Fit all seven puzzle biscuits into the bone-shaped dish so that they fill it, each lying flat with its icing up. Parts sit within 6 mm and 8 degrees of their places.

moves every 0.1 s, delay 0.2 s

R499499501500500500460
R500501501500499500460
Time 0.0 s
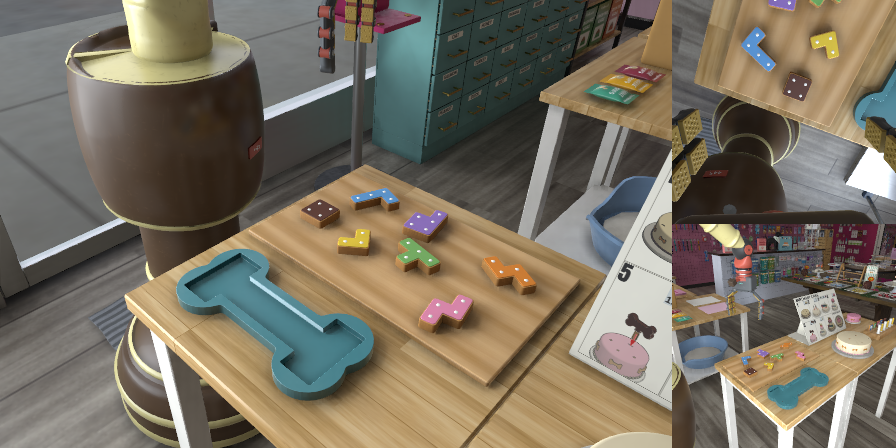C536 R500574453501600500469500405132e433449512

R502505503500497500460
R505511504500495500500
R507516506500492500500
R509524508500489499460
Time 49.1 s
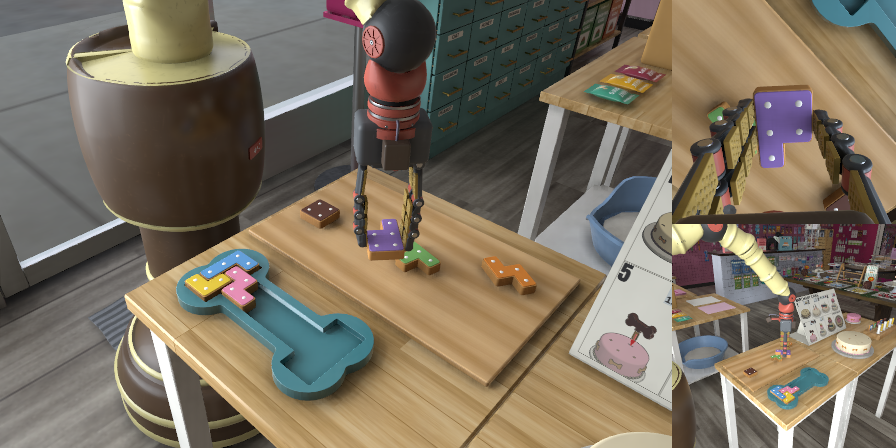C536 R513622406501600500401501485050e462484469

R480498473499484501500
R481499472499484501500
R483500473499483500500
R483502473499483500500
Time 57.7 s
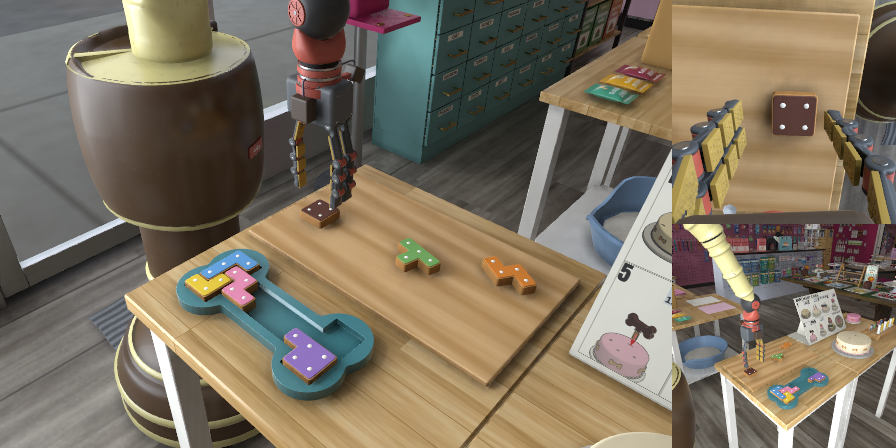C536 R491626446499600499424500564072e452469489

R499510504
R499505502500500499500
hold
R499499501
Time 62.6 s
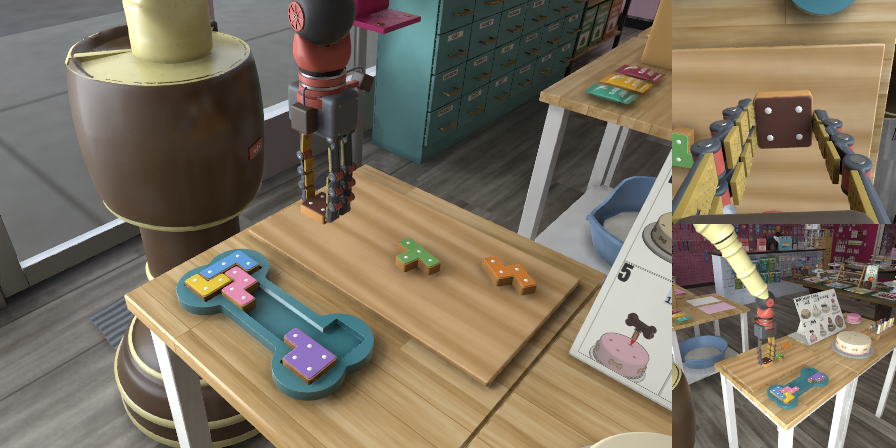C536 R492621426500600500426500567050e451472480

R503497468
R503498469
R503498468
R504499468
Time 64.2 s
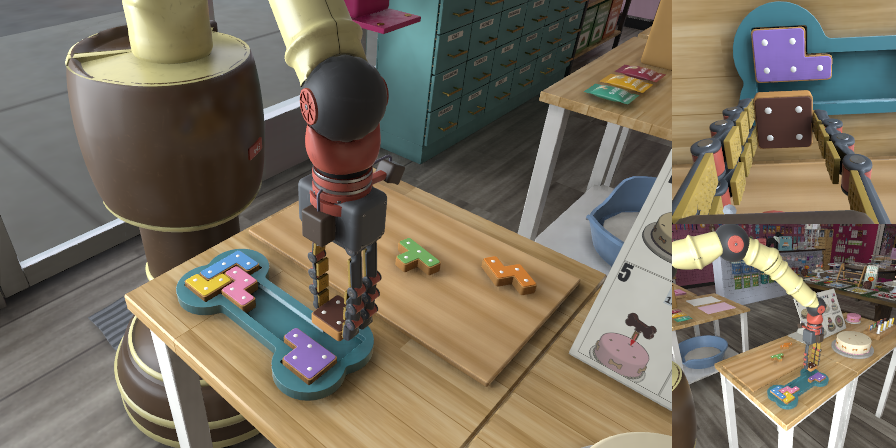C536 R499629377499600499426500568050e457497452

R499503501
R499500501
hold
hold
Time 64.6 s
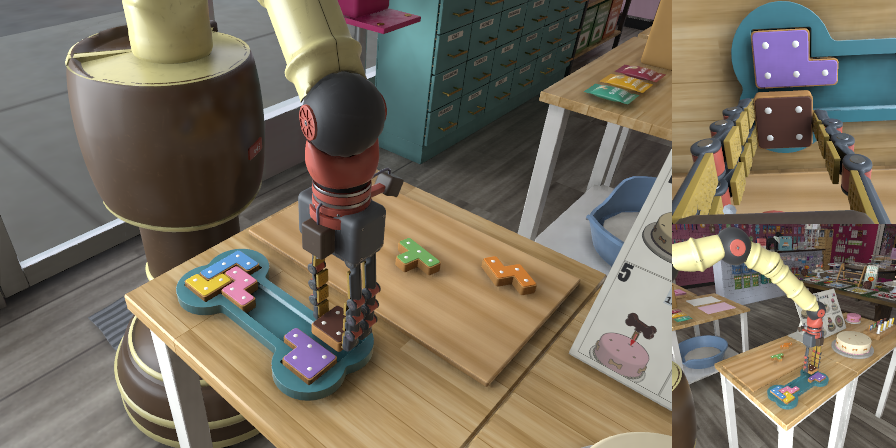C536 R499632376499600499426500568050e457499451

hold
hold
R500499501
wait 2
R499499502
hold
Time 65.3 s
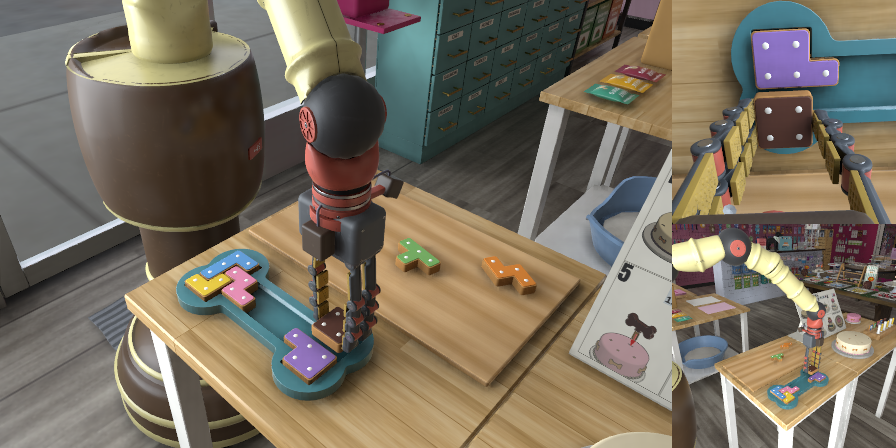C536 R499632376499600499426500568050e457499451

R500500501
R500500501
R500501501
R500501501
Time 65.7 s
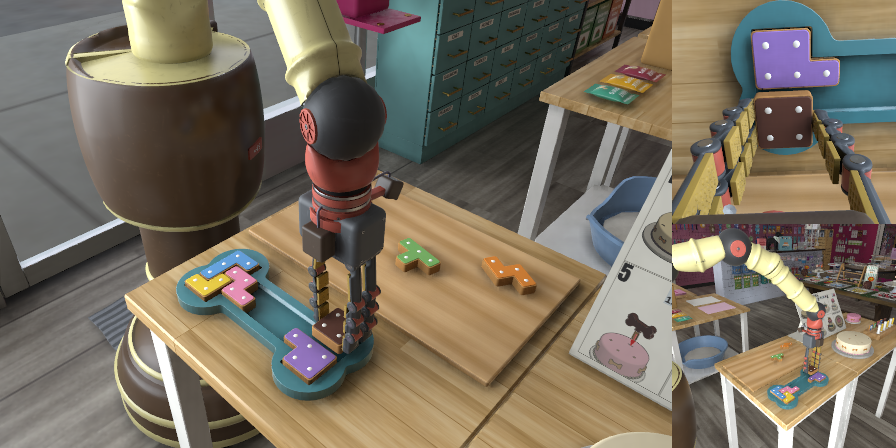C536 R499633376499600499426500568050e458500450

R499501502
R498501502
hold
R499500501
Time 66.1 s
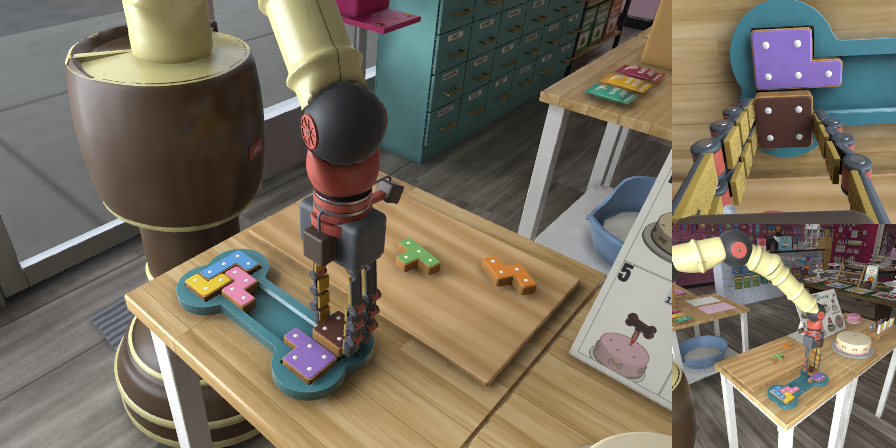C536 R499634376499600499426500568050e458500450

R500501502
R500502502
R499501501
R499500501
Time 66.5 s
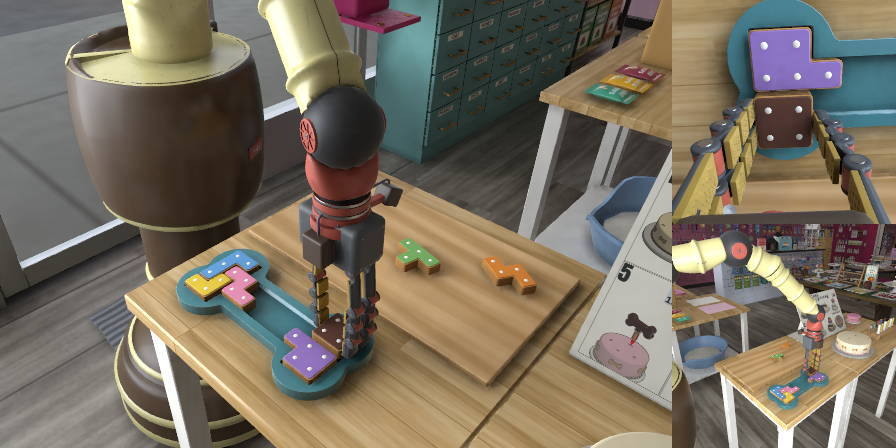C536 R499636377499600499426500568050e458501450

R499500501
R499500501
hold
R500499501
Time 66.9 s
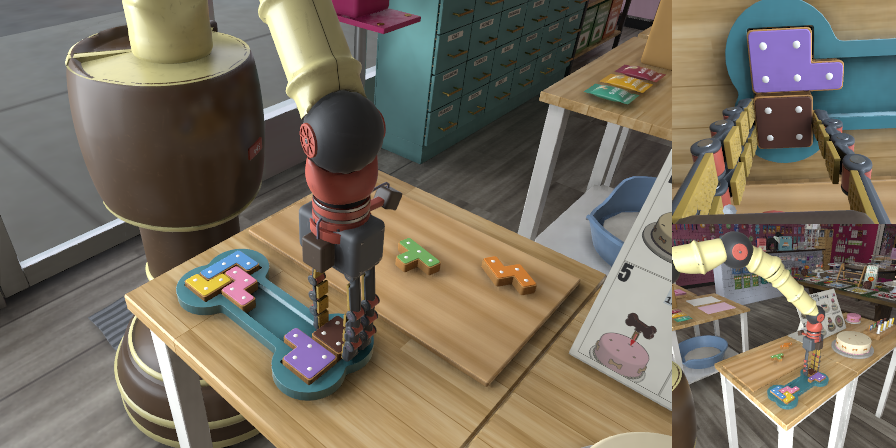C536 R499637377499600499426500568050e458502450

hold
hold
R499498501
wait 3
R500498501500500500514
R500498501500500500509
hold
hold
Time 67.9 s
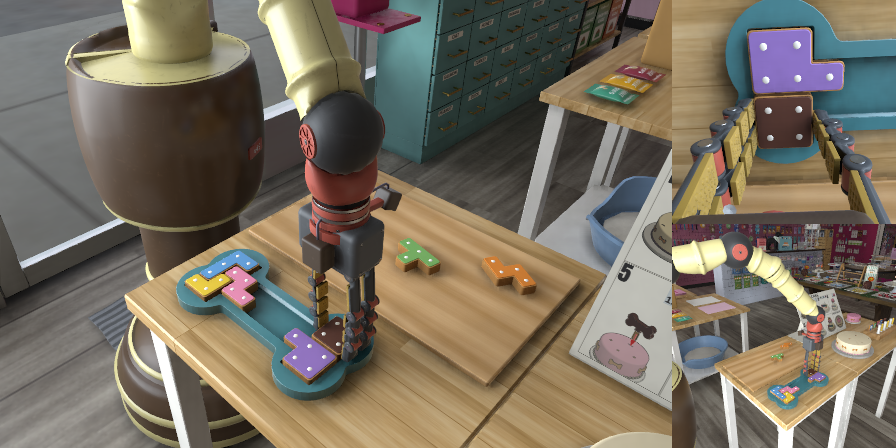C536 R499637376500600499426500568050e458502449

R499498502
hold
hold
hold
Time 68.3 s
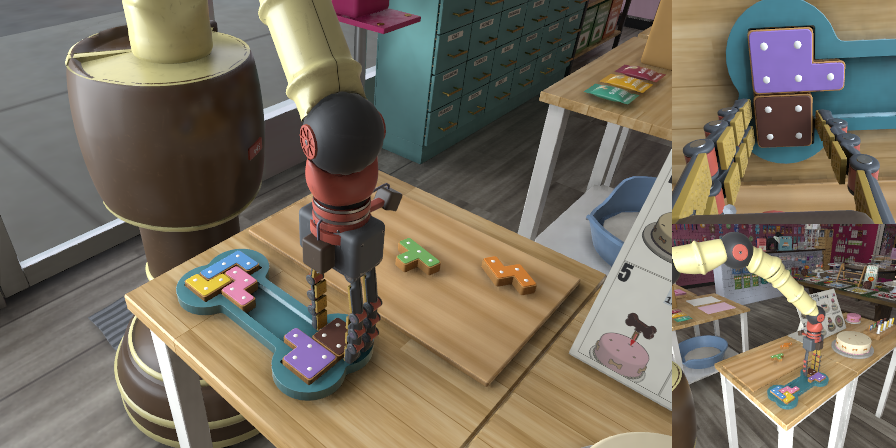C536 R499637377499600499426500568059e458502450

R499494501500500500513
R500489501
R501483501
R503479502500499500500
R509475504500495500500
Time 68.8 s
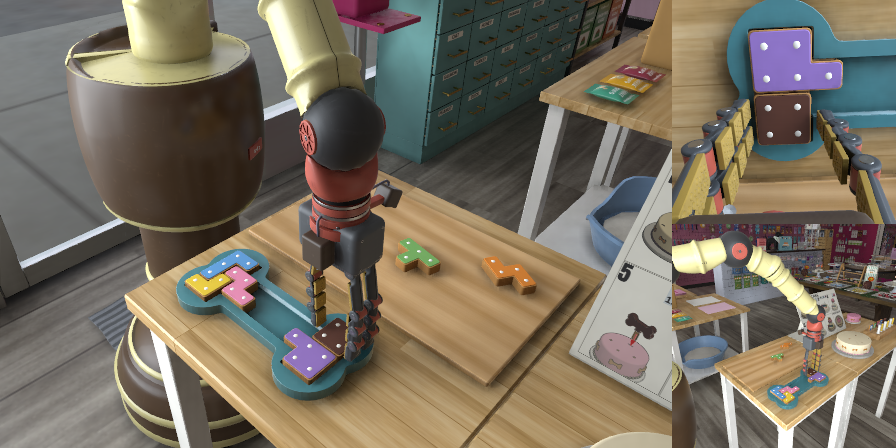C536 R499634376499600499426500568060e458500451

R516473508500491500500
R522477512500489500500
R525484515500487500500
R527489517500486500500
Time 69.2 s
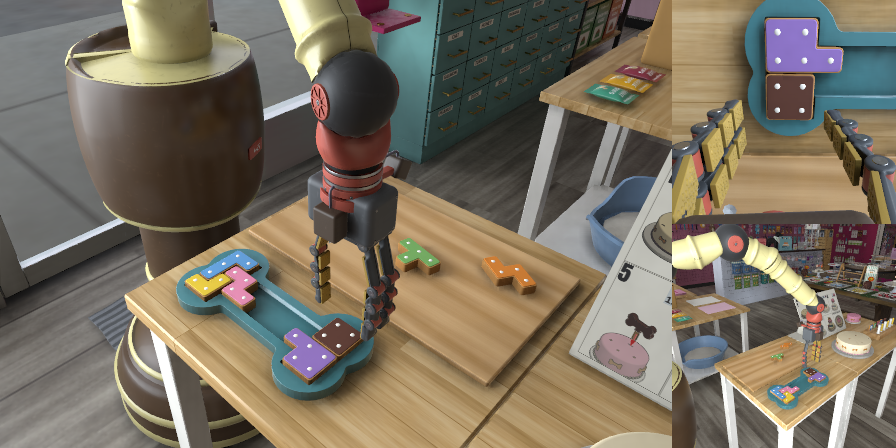C536 R504624379500600499420500560072e460495455

R528492517500487500500
R529494518500487500500
R529496518501486500500
R529496518501486499500
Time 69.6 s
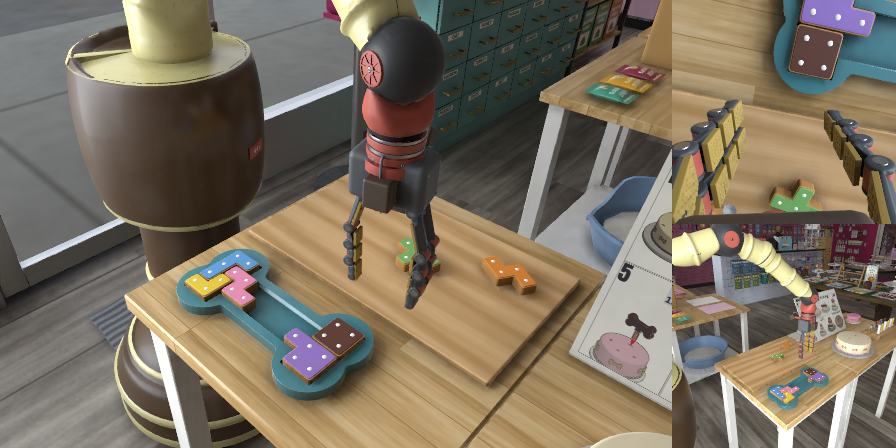C536 R517620386499600499410500543072e465494459

R530496517500487499500
R530497516500487500500
R530500516500486500500
R531501515500486499500
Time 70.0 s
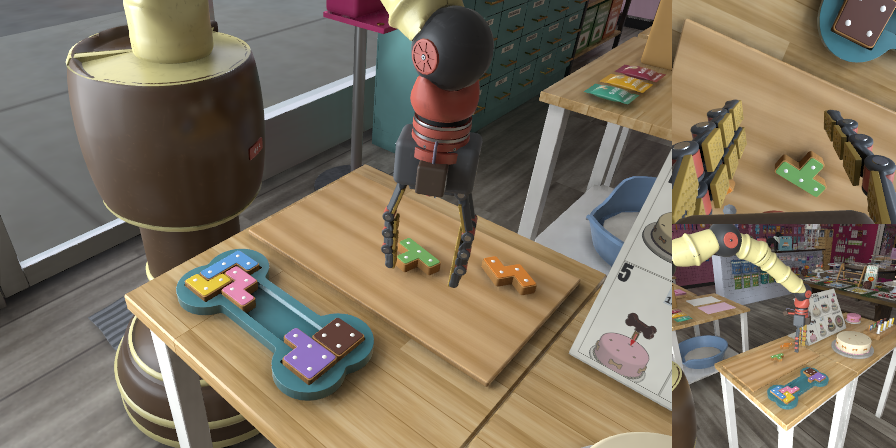C536 R530620393500600499403500523072e472495463

R532499515500487499500
R532499516500487500500
R532500515500486499500
R530503515500486499500
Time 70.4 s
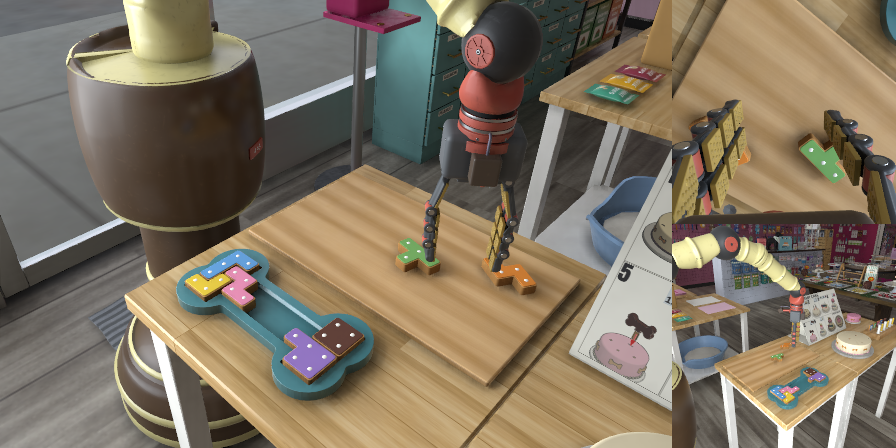C536 R544620400500600499400500503072e480500465

R528505515500487499500
R525509515500488500500
R521512514500489500500
R513514510500493499500
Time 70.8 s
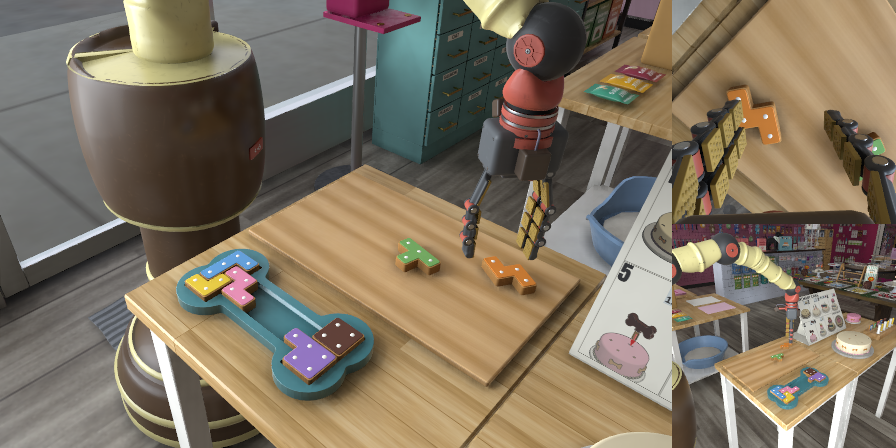C536 R557623406500600500402500482072e487506468

R506514505499497499500
R501510502
R499506501
hold
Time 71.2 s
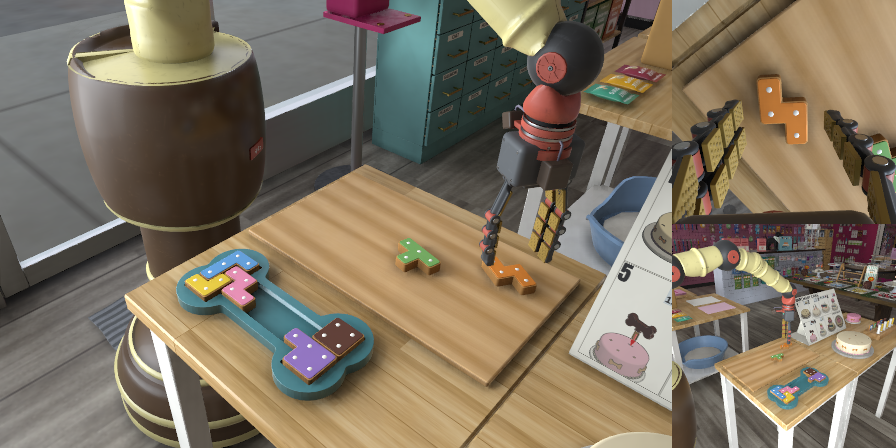C536 R563630409500600499404500473072e490510468

hold
hold
hold
R500499502
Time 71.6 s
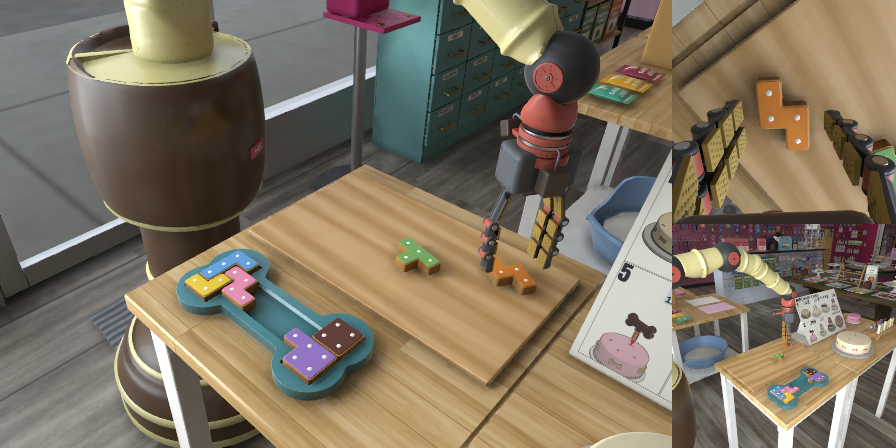C536 R563631409500600499404500473072e490511468

R500501502
R499503501
R498505501
R498506501
R499507502
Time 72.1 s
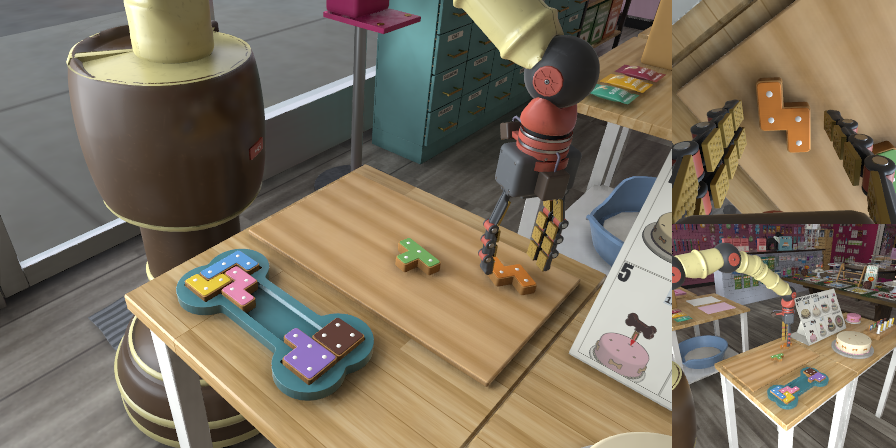C536 R563632409500600499404500473072e490511468

R500506501
R499504501
R499501501
R499500502
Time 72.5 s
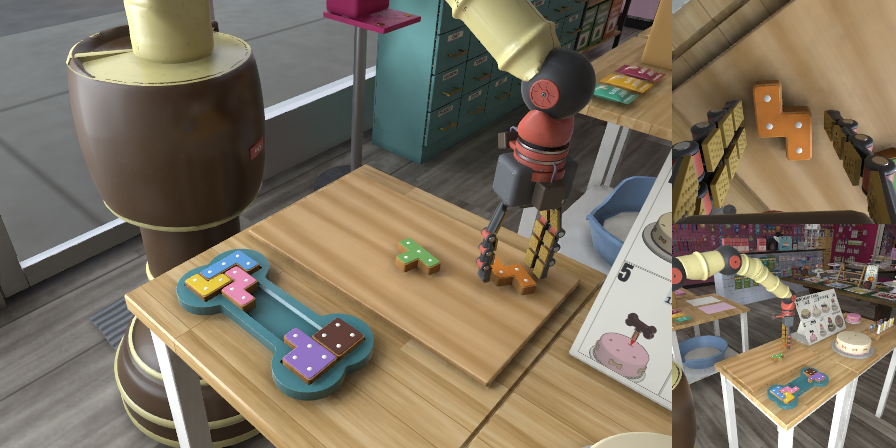C536 R563636409500600499404500473072e491514467

hold
hold
hold
R499498501500500500474
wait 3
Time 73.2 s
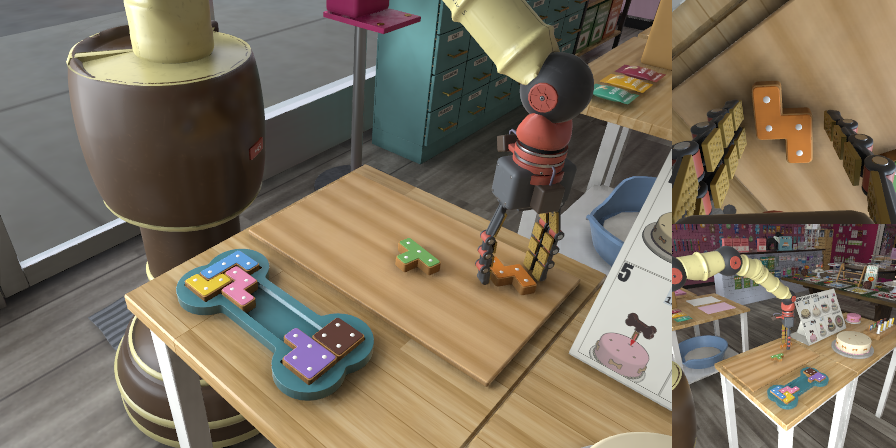C536 R563637409500600499404500473072e491514467

hold
hold
hold
hold
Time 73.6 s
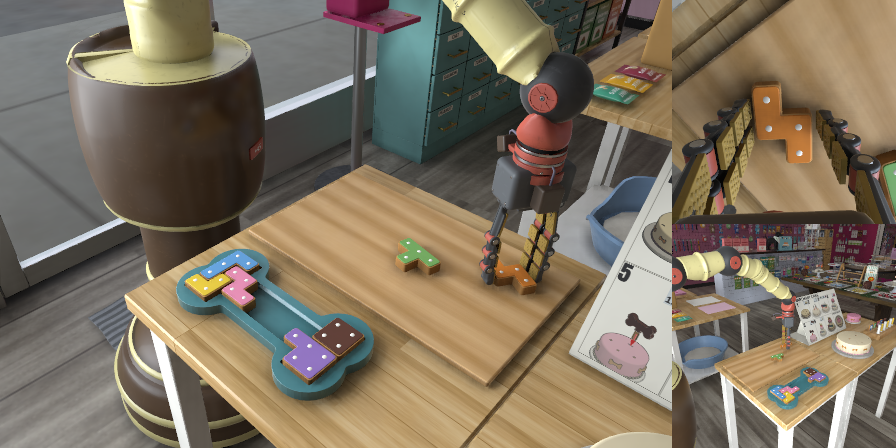C536 R563637409500600499404500473050e491514467

hold
R500497501500500500494
hold
R499498501
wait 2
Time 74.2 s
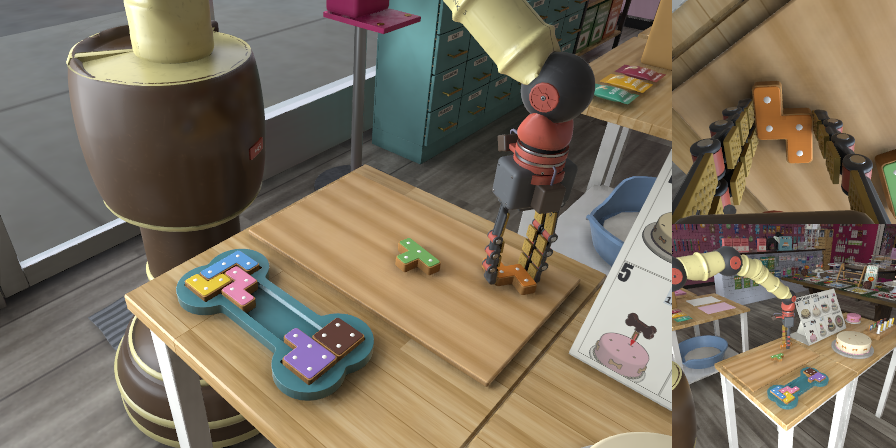C536 R563637409500600499404500473050e491514467

hold
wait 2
R499494502
R499489502
R498483501
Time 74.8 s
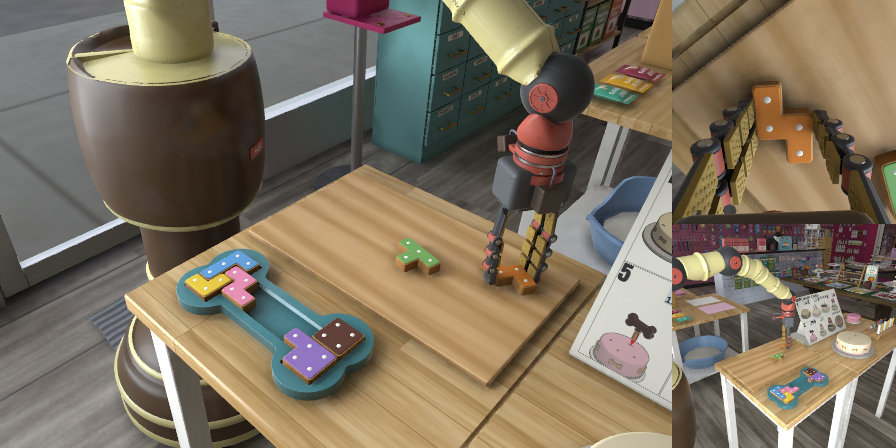C536 R563637409500600499404500473050e491514467

R495480500500499500500
R488477497500497500500
R481475494500496500500
R475479493501495500500
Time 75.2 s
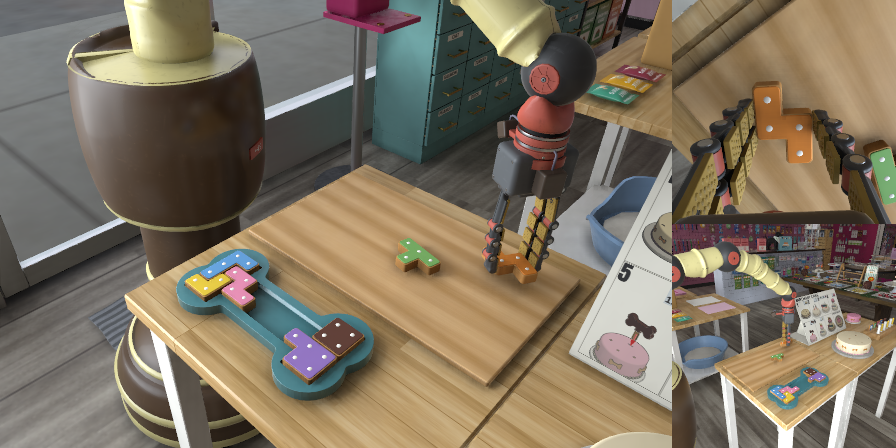C536 R560629408500600499404500471050e488508468

R472485493501494500500
R470491492500493501500
R470494492499493501500
R469495493500494501500
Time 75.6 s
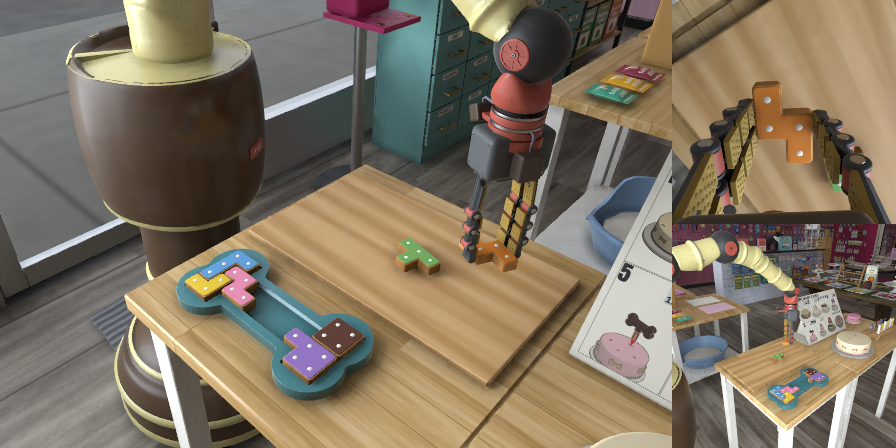C536 R549623404501600500407501463050e481500467

R469495494500494500500
R468495493500493500500
R468495493500493500500
R469497491500494501500
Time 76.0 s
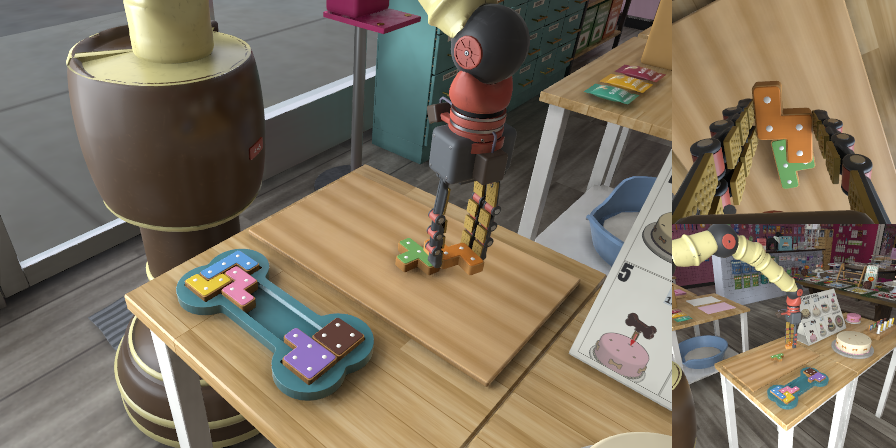C536 R535621401501600499412501453050e474494466

R470498491500493501500
R469499490500493501500
R468499490500494500500
R467500491500494500500
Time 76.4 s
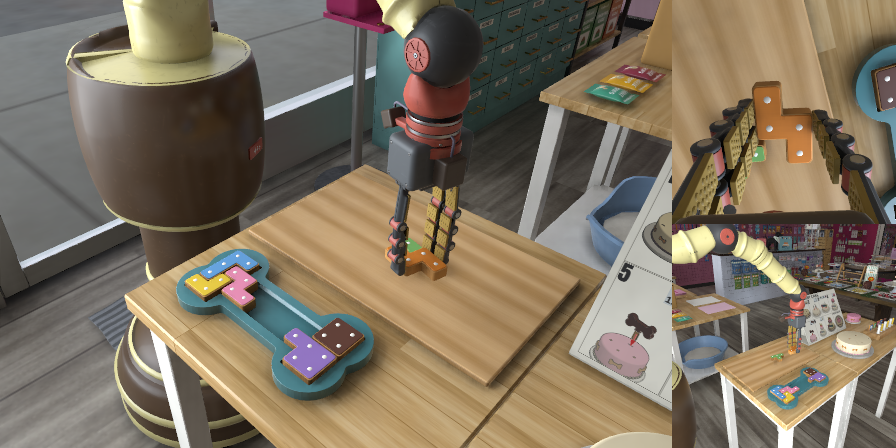C536 R524621397501600500416501445050e469492464

R467500492499493500500
R468499492499493500500
R468500492500494501500
R469500491500494501500
